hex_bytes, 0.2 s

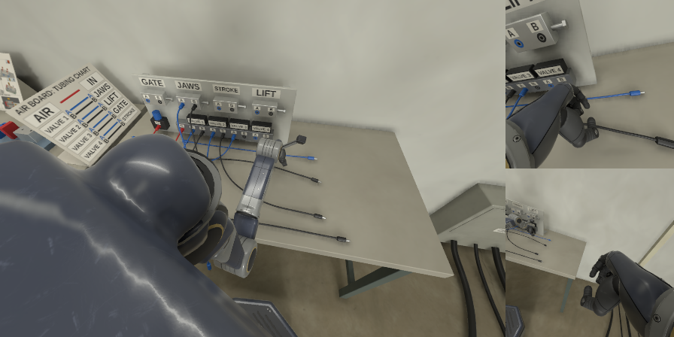R 571 246 -215, -28 90 35, 30 -26 92, 10, tips 17 29 106, 18 64 108, 6 44 74, -10 40 66, -21 39 59. L 127 603 558, 39 92 9, 14 3 -99, 10, tips 17 -29 107, 17 -65 108, 7 -44 74, -10 -40 66, -22 -39 59. Base. Head 50 50. Camera 1516, 0 77 64, 100 0 0

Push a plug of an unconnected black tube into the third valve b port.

800800800800800800E6E8008008008008008008008008008008008008008008008FD8D58907427E6993E5C800800800800800800800800800800800800800800800800800800800800
